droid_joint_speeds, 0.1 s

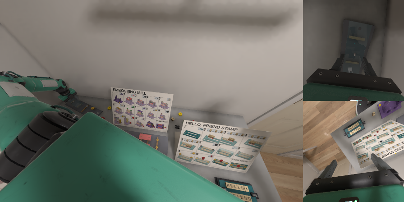R joints 47 77 -24 126 -83 115 -134, 406 -409 410, 0 0 -100, 0 100 0, 110. L joints 16 87 -67 52 125 -50 -137, 270 880 43, 1 0 -100, 100 4 1, 57. Torso joints 758. Base. Head 29 52. Camera 119 38 742, 54 30 -79, 48 -88 0

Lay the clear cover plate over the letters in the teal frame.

[0.00, 0.00, 0.00, 0.00, 0.00, 0.00, 0.00, 0.00, -0.03, 0.27, 0.00, 0.32, 0.04, 0.01, 0.10, 0.57, 0.000, 0.000, 0.000, 0.00, 0.00, 0.00]
